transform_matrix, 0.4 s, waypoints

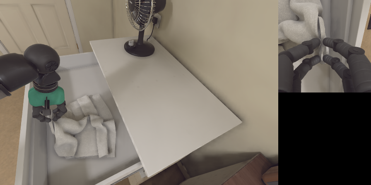R 356 -456 154, 0 28 -96, 0 96 28, 3, tips 18 -14 147, 18 5 147, -18 3 148, -18 -15 146. Camera 13 -608 602, 55 -37 -75, -43 -89 12
matrix: -1.000 0.000 0.002 0.356 0.000 0.959 0.284 -0.456 -0.001 0.284 -0.959 0.154; gripper: 0.003; thumb: 0.018 -0.014 0.147; index: 0.018 0.005 0.147; middle: -0.018 0.003 0.148; ring: -0.018 -0.015 0.146

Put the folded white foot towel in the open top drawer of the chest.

matrix: -1.000 0.001 -0.002 0.356 0.000 0.907 0.421 -0.431 0.002 0.421 -0.907 0.167; gripper: 0.000; thumb: 0.018 -0.006 0.143; index: 0.018 -0.009 0.139; middle: -0.018 -0.013 0.140; ring: -0.018 0.000 0.141
